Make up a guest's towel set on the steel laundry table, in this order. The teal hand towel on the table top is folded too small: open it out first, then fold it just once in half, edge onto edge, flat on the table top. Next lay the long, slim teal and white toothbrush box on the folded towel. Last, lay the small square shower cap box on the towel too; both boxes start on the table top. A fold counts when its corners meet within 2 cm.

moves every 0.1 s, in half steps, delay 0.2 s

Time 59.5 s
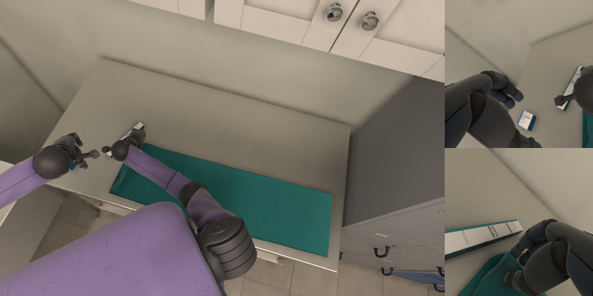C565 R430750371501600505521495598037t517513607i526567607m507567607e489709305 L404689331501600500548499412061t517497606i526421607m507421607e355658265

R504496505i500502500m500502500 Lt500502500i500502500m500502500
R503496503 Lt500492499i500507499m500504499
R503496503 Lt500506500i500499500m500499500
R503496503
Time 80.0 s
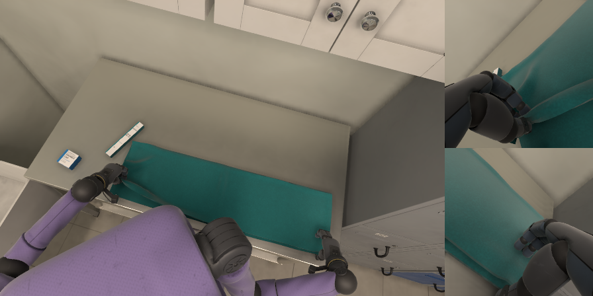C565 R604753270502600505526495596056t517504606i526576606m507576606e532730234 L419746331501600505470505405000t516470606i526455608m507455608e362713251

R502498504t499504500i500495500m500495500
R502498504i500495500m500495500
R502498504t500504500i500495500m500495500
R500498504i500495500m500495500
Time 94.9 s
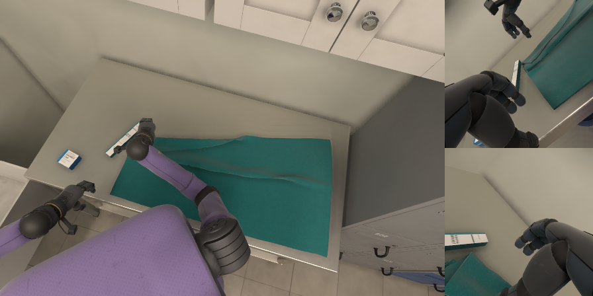C565 R442729369501599517503483598066t517500605i526581607m507581607e500726307 L396733309504599514472515405041t517488606i526432607m507432607e329685233

R490526502489500500500e501488517
R485532506485500500500e494488516
R483538505483500501500e489488516
R483538505481500502500e490486517
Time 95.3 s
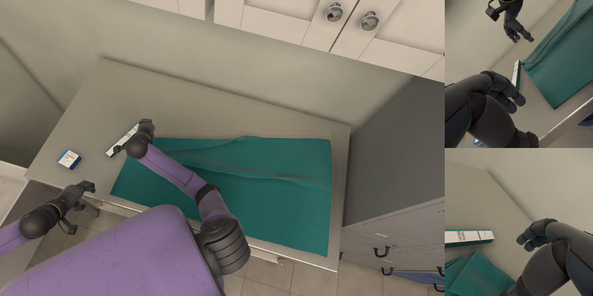C565 R440734370500600509502491600083t517490604i526591607m507591607e500725309 L396733309504599514472515405041t517488606i526432607m507432607e329685233

R483538505483500501500e488486514
R485536504485500500500e490486513
R490532502489500500500e497488514
R496528502494500501500e501494508
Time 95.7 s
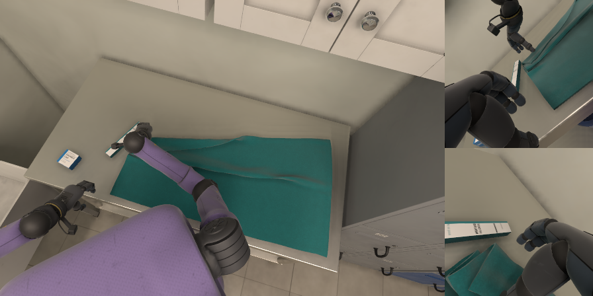C565 R436743371500600496503504600083t517490604i526591607m507591607e498722312 L396733309504599514472515405041t517488606i526432607m507432607e329685233

R500524500
R502520499
R501514497
R501508497
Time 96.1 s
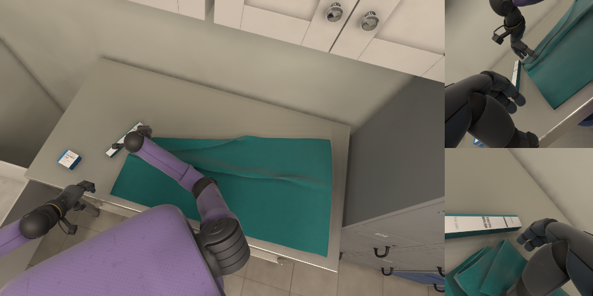C565 R435750371500600493503507600083t517490604i526591607m507591607e499722313 L396733309504599514472515405041t517488606i526432607m507432607e329685233

R501504497
hold
hold
hold
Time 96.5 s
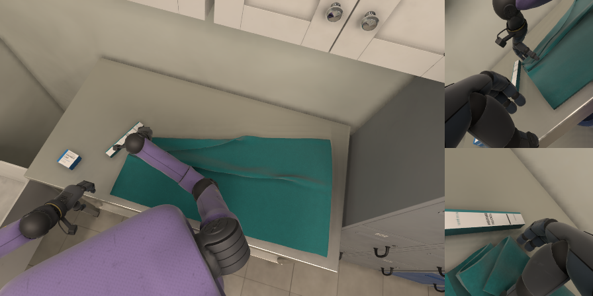C565 R435751371500600493503507600083t517490604i526591607m507591607e499722312 L396733309504599514472515405041t517488606i526432607m507432607e329685233

R501498502t500509501i500495500m500495500
R502498504
R502498504i500495500m500495500
R502498506t500506500i500495500m500495500
R502496506t500506500i500495500m500495500
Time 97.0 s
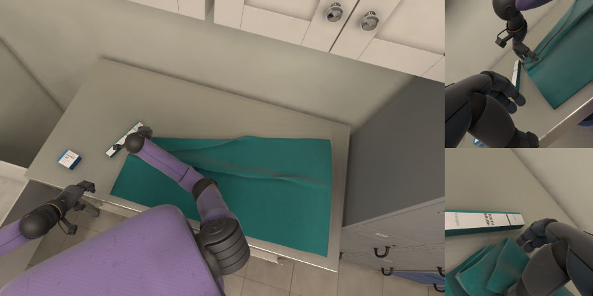C565 R435751372500600493503507600073t517498605i526587607m507587607e499722312 L396733309504599514472515405041t517488606i526432607m507432607e329685233

R502496504t500506500i500495500m500495500
R500498504t500507500i500495500m500495500
R500498504t500507500i500495500m500495500
R502498504t500506500i500495500m500495500
